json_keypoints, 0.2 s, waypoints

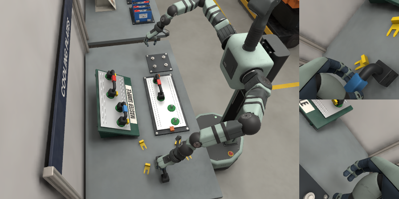R 512 -411 152, 0 0 -100, 100 1 0, 35, tips 13 15 105, 20 63 105, 5 63 106, -8 34 55. L 597 439 68, -1 0 -100, -100 -8 1, 24, tips 13 -21 104, 20 -58 105, 5 -58 105, -9 -34 55. Base. Camera 739 852 1199, -10 -59 -80, -99 17 0
{"right": {"points": [512.3, -411.2, 271.7, 484.9, -411.5, 151.7, 540.0, -411.1, 151.7], "thumb": [12.9, 15.3, 104.6], "index": [20.0, 62.8, 105.3], "middle": [5.1, 63.2, 105.6], "ring": [-8.3, 33.5, 55.3]}, "left": {"points": [597.4, 439.2, 187.8, 574.6, 437.3, 68.0, 618.7, 440.9, 67.7], "thumb": [12.7, -20.9, 104.1], "index": [19.6, -57.8, 105.1], "middle": [5.3, -57.7, 104.9], "ring": [-8.7, -33.8, 55.4]}, "base": [0.0, 0.0, 0.000]}

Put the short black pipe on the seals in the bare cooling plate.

{"right": {"points": [512.3, -411.2, 271.7, 484.9, -411.5, 151.7, 539.8, -411.1, 151.8], "thumb": [12.5, 15.2, 104.6], "index": [20.0, 62.4, 105.3], "middle": [5.1, 63.3, 105.5], "ring": [-8.3, 33.5, 54.6]}, "left": {"points": [597.4, 439.3, 187.9, 584.7, 438.1, 68.0, 608.7, 440.1, 67.9], "thumb": [13.7, -31.6, 101.8], "index": [19.6, -52.7, 104.2], "middle": [5.3, -52.8, 103.5], "ring": [-8.7, -33.8, 53.4]}, "base": [0.0, 0.1, 0.000]}
